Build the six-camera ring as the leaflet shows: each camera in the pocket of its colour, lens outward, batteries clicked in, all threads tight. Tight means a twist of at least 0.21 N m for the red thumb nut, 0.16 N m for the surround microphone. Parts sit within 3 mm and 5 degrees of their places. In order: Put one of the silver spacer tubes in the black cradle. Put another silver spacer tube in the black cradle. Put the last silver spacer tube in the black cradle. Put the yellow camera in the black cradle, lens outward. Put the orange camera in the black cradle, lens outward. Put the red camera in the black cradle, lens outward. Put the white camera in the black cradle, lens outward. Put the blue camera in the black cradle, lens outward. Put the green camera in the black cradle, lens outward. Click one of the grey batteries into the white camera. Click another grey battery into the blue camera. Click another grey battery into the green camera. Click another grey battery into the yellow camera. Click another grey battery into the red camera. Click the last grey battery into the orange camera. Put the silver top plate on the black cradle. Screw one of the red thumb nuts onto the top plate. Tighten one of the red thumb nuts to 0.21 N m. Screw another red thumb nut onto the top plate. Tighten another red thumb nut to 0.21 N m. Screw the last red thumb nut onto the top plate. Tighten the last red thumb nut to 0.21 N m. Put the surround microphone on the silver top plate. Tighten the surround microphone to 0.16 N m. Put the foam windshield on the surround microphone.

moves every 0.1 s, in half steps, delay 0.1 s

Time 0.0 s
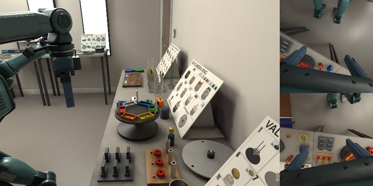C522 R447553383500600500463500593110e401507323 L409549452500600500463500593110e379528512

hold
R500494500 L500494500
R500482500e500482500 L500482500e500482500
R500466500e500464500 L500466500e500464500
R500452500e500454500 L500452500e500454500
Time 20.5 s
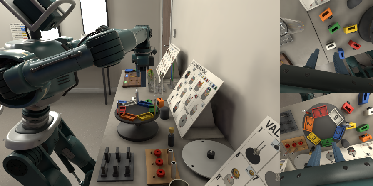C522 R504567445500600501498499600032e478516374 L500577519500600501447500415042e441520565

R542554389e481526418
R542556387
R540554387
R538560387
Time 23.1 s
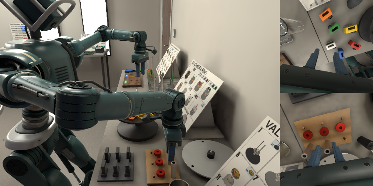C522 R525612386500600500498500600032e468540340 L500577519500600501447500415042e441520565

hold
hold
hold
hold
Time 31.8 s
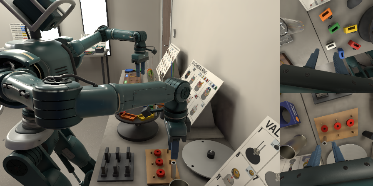C522 R525600372500600500498500600032e462534334 L500577519500600501447500415042e441520565

R502514498
hold
hold
hold
R500510500
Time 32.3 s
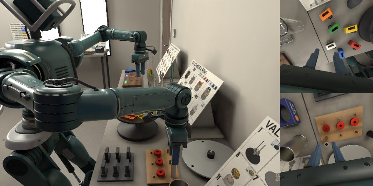C522 R525603371500600500498500600032e462536333 L500577519500600501447500415042e441520565

R502522498
R500536498
R498544500
R498538500
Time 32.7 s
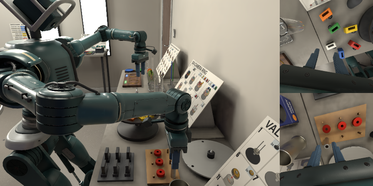C522 R525608371500600500498500600032e462538334 L500577519500600501447500416042e441520565

R500526500
R500512500
hold
hold
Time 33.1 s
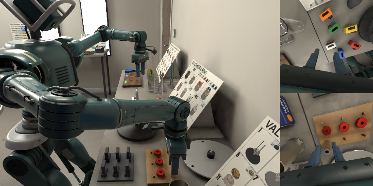C522 R525613371500600500498500600032e462540334 L500577519500600501447500416042e441520565

R500500500500500500476
hold
hold
hold
hold
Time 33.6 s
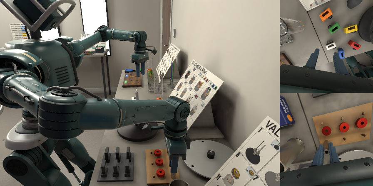C522 R525613371500600500498500600016e462540334 L500577519500600501447500415042e441520565

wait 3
R500484502 L500508488500504500500
R500466504 L502518474500512500500
R496440510 L505534458500534500500
R488422520e494462496 L507546442498556500500
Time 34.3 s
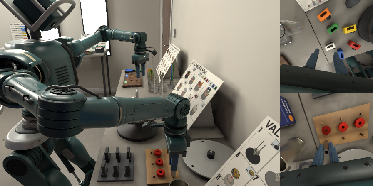C522 R525609372500600500498500600015e462539334 L500579516500600501443500418042e443521565

R469416544 L509558424498578500500
R451422565 L513566412500592500500e565508449
R439430581 L511570416500590498500
R431432591 L507568426500580498500
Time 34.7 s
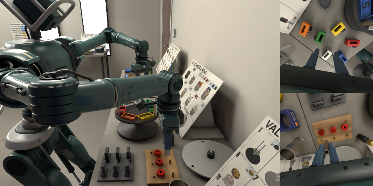C522 R519593380501600500498500600015e461532333 L502590502500600500410500456042e453523557

R426440595 L503562444498560500500
R424446597 L501552456498540500500
R422452597e519464532 L500542474498520500500
R420454597e521458540 L500530490
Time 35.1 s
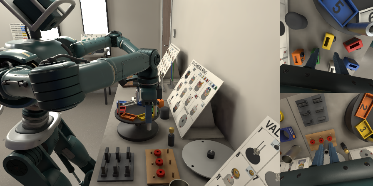C522 R504580399501600500498500600015e463525336 L503603489500600500400500500042e463528549

R420456599 L500516500
R426458599 L498506500500500500500
R430462595
R437468587
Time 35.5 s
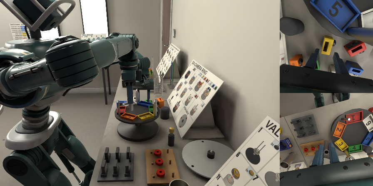C522 R488571419500600500498500600015e468517347 L503607488500600500400500503042e464530548

R449476571
R461486551
R478502530
R490512514
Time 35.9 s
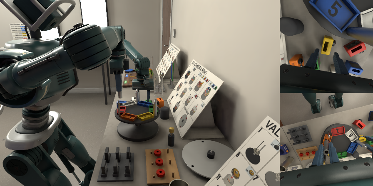C522 R477566434500600500498500600015e472512359 L503607488500600500400500504042e464529548

R498512504
hold
hold
R500500500
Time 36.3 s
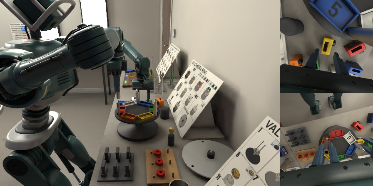C522 R476568435500600500498500600015e473512360 L503607488500600500400500504042e464529548

R500502500
R498508500e498496500
R496514500
R498516502
R500518502
